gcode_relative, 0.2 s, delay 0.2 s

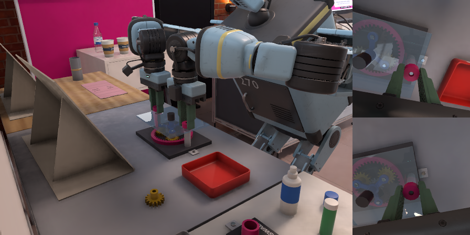R 496 -72 80, 0 0 -100, 5 -100 0, 26. L 493 92 82, 0 0 -100, -5 100 0, 25. Base. Camera 912 724 413, -48 -79 -38, -84 54 -4

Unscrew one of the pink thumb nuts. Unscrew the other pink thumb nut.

T1 G91 G1 X1.0 Y0.4 Z0.6 A0.0 B0.0 C25.9 S13.9
T2 G91 G1 X0.0 Y0.0 Z0.0 A0.0 B0.0 C25.5 S13.9
